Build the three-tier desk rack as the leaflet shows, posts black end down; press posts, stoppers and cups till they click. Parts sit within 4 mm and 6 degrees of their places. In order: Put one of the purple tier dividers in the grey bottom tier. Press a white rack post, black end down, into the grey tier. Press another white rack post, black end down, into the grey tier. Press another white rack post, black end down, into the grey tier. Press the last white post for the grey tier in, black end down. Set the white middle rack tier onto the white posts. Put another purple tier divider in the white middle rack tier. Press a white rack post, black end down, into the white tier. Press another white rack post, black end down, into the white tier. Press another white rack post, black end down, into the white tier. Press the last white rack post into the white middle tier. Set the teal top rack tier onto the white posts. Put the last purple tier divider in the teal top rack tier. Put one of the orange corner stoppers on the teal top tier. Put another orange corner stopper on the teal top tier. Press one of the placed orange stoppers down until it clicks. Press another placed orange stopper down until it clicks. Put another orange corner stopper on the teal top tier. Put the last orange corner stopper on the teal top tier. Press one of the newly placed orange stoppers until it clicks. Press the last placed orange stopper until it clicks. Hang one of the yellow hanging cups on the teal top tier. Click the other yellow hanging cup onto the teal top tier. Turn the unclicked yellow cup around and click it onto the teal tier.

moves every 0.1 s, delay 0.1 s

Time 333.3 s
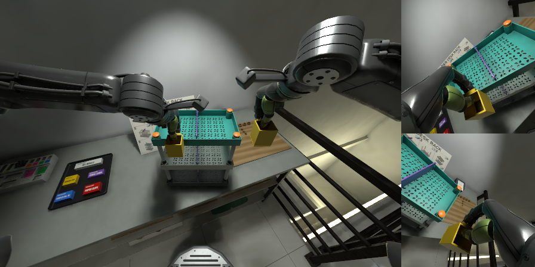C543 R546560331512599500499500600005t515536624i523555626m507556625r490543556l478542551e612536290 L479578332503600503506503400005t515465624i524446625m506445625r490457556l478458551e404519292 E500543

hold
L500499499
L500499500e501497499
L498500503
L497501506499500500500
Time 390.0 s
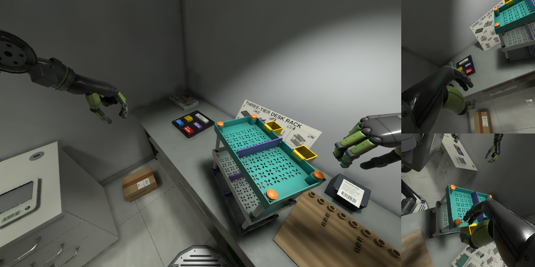C543 R591563291498600504405496532027t515526624i524567626m506567626r490540566l479539559e635558228 L433562339501600500437500422026t515474624i524433625m506433625r490459566l479461559e374538263 E500543

R514498465499511500500
R510499476499507500500
R505499487499504499500
R502499495
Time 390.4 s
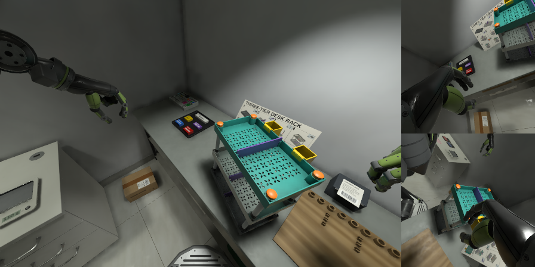C543 R595562281499600504410497544027t515526624i524567626m506567626r490540566l479539559e633565219 L433562339501600500437500422026t515474624i524433625m506433625r490459566l479461559e374537263 E500543

R500499499
hold
hold
hold
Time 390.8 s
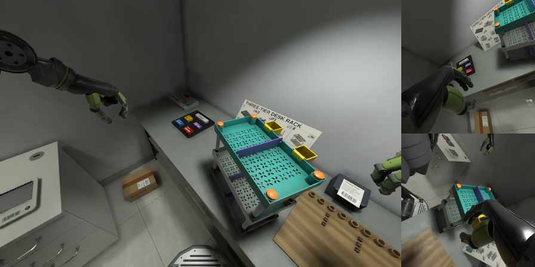C543 R595562280499600503410498544027t515526624i524567626m506567626r490540566l479539559e633565218 L433562339501600500437500422026t515474624i524433625m506433625r490459566l479461559e374537263 E500543

hold
hold
hold
hold
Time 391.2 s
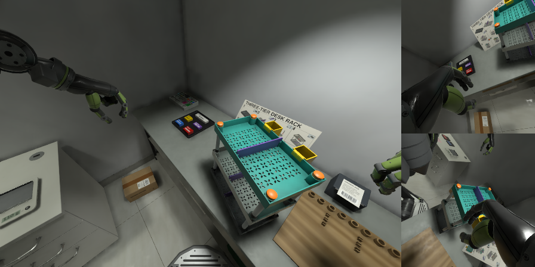C543 R595562280499600503410498544027t515526624i524567626m506567626r490540566l479539559e633565218 L433562339501600500437500422026t515474624i524433625m506433625r490459566l479461559e374537263 E500543

hold
hold
hold
hold
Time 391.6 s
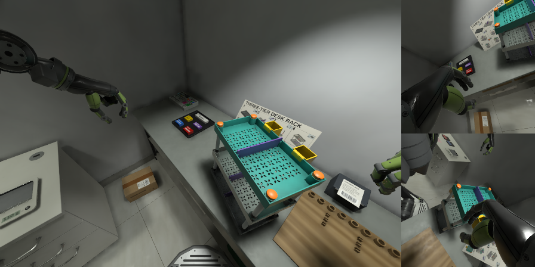C543 R595562280499600503410498544027t515526624i524567626m506567626r490540566l479539559e633565218 L433562339501600500437500422026t515474624i524433625m506433625r490459566l479461559e374537263 E500543

done
